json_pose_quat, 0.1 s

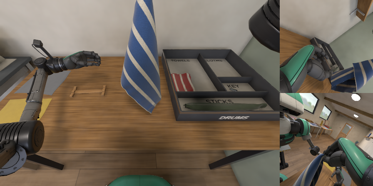R 467 -6 502, -42 31 -85, -42 76 49, 0, tips 14 43 124, 22 50 126, 3 47 125, -13 47 122, -28 49 110. L 574 210 250, -37 -93 0, -93 37 0, 37, tips 15 -21 124, 21 -73 125, 4 -73 125, -12 -73 121, -28 -74 109. Base. Head 0 43. Camera 121 1 532, 67 0 -74, 0 -100 0
{"right": {"position": [0.467, -0.006, 0.502], "rotation": [0.165, 0.269, -0.924, -0.218], "gripper": 0.000, "thumb": [0.014, 0.043, 0.124], "index": [0.022, 0.050, 0.126], "middle": [0.003, 0.047, 0.125], "ring": [-0.013, 0.047, 0.122], "little": [-0.028, 0.049, 0.110]}, "left": {"position": [0.574, 0.210, 0.250], "rotation": [0.587, 0.396, -0.584, 0.396], "gripper": 0.037, "thumb": [0.015, -0.021, 0.124], "index": [0.021, -0.073, 0.125], "middle": [0.004, -0.073, 0.125], "ring": [-0.012, -0.073, 0.121], "little": [-0.028, -0.074, 0.109]}, "base": [0.000, 0.000, 0.000], "head": [-0.001, 0.749]}

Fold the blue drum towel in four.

{"right": {"position": [0.467, -0.009, 0.502], "rotation": [0.103, 0.272, -0.929, -0.230], "thumb": [0.018, 0.064, 0.115], "index": [0.019, 0.037, 0.120], "middle": [0.005, 0.041, 0.122], "ring": [-0.013, 0.048, 0.122], "little": [-0.028, 0.050, 0.110]}, "left": {"position": [0.574, 0.209, 0.251], "index": [0.020, -0.073, 0.125]}}
